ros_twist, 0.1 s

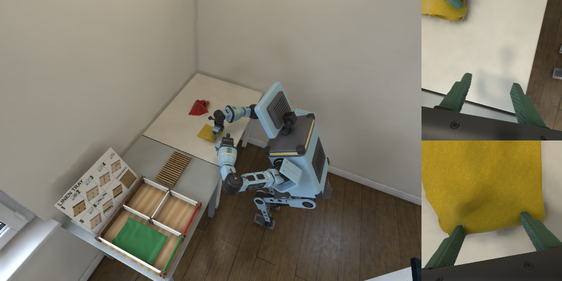R 621 -15 824, 0 1 -100, 1 -100 -1, 86. L 505 165 880, 24 -26 -94, -97 0 -24, 60. Base. Camera 174 1105 2191, 26 -59 -77, -89 -45 4

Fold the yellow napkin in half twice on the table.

right_twist: {linear: {x: -0.020, y: 0.001, z: -0.001}, angular: {x: 0.00, y: 0.00, z: 0.00}}
right_gripper: {position: 0.086}
left_twist: {linear: {x: 0.000, y: 0.000, z: 0.000}, angular: {x: 0.00, y: 0.00, z: 0.00}}
left_gripper: {position: 0.060}
cmd_vel: {linear: {x: 0.000, y: 0.000}, angular: {z: 0.00}}
